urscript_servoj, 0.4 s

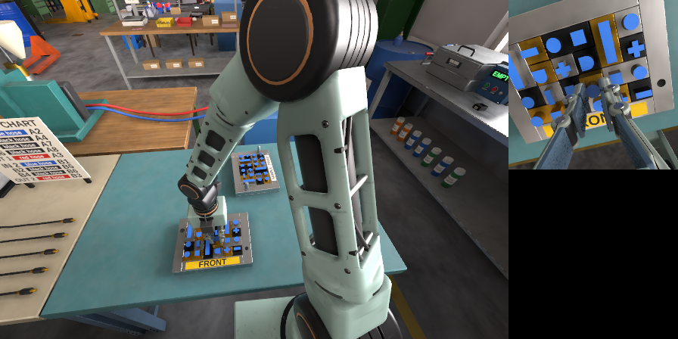R joints -17 25 26 131 -24 28 61, 305 228 78, 0 -1 -100, 2 -100 1, 17. Torso joints 415. Base. Camera 0 129 702, 69 -6 -72, -8 -100 0
servoj([-0.2892, 0.4408, 0.4567, 2.2835, -0.4246, 0.4956, 1.0636])
rq_move(224)
set_torso([0.415])
set_base([0.000, 0.000, 0.0000])

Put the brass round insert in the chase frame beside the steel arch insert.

servoj([-0.3336, 0.4872, 0.4083, 2.2874, -0.4701, 0.4426, 1.1067])
rq_move(239)
set_base([0.000, 0.000, -0.0001])
